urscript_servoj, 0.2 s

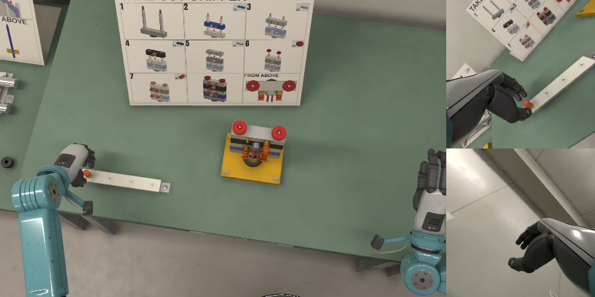R joints 40 49 -88 125 -81 -97 99, 450 -212 1026, 97 -19 -17, 17 -3 99, 33, tips 15 23 124, 21 71 125, 4 71 125. L joints 17 51 4 83 62 -64 -20, 495 506 867, 0 0 -100, -98 18 0, 25, tips 15 -27 124, 24 -66 126, 6 -67 125. Torso joints 317. Base. Camera 177 212 1960, 32 -2 -95, -3 -100 1
servoj([0.6977, 0.8568, -1.5429, 2.1798, -1.4177, -1.6898, 1.7227]) # right
rq_move(167) # right
set_thumb([0.015, 0.023, 0.124]) # right
set_index([0.021, 0.071, 0.125]) # right
set_middle([0.004, 0.071, 0.125]) # right
servoj([0.2942, 0.8962, 0.0734, 1.4490, 1.0775, -1.1177, -0.3537]) # left
rq_move(188) # left
set_thumb([0.015, -0.027, 0.124]) # left
set_index([0.024, -0.066, 0.126]) # left
set_middle([0.006, -0.067, 0.125]) # left
set_torso([0.317])
set_base([0.000, 0.000, 0.0000])

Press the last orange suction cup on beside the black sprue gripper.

set_thumb([0.015, 0.022, 0.124]) # right
servoj([0.2903, 0.8809, 0.0657, 1.4278, 1.0707, -1.0933, -0.3712]) # left
rq_move(202) # left
set_thumb([0.015, -0.029, 0.124]) # left
set_index([0.024, -0.062, 0.125]) # left
set_middle([0.006, -0.064, 0.125]) # left
set_base([0.000, 0.000, -0.0001])
